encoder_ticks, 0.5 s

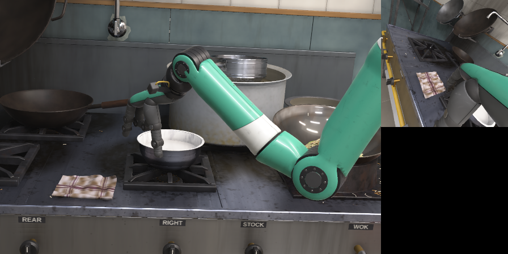R joints -14 17 110 -14 -86 17, 692 114 997, 11 -1 -99, 99 -13 11, 82, tips 21 -11 152, 22 127 154, 9 54 93. Camera -270 1067 1442, 62 -73 -29, -75 -66 6
1894,2237,3302,1890,1072,2240,82,21,-11,152,22,127,154,9,54,93

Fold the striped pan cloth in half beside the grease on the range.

1882,2228,3331,1862,1043,2264,85,22,-13,152,22,129,153,9,54,93
